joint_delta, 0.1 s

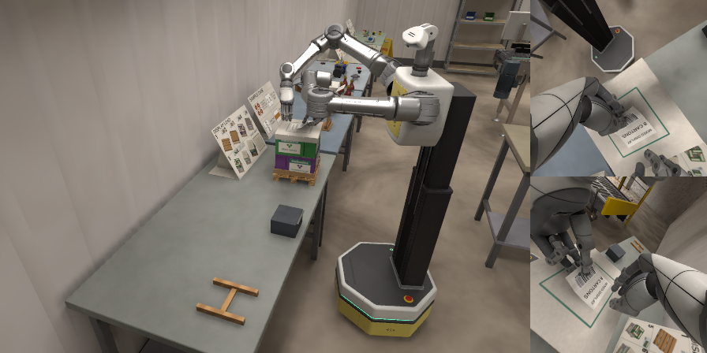R joints 107 64 -127 95 -16 42 92, 600 -168 319, 0 0 -100, 1 100 0, 13, tips 16 36 134, 25 65 135, 7 65 135, -11 66 131. L joints 91 15 -71 88 -98 89 81, 511 -150 301, 69 -14 -71, 70 -10 71, 0, tips 17 -43 134, 25 -55 135, 7 -56 135, -11 -46 60. Torso joints 831. Base. Camera 598 1536 986, 6 -86 -51, -100 -7 0

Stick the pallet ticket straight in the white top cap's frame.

R499500500501500498499499t500500500i500500500m500500500r500500500 L497499497501496496501500t495490496i499506498m500504498r500500500 B500500500
